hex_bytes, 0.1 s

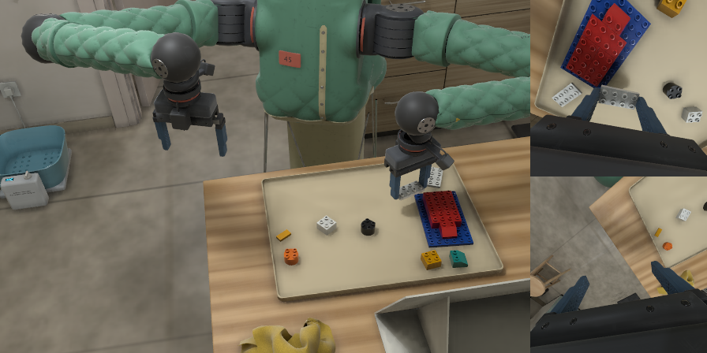R -207 803 958, 0 100 0, 97 0 -25, 110. L 244 999 1002, 0 100 0, -91 0 -41, 63. Camera 1067, -5 68 73, 100 8 0

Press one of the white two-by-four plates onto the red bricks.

8057FC7FD8008008000008637157FD80380096670A
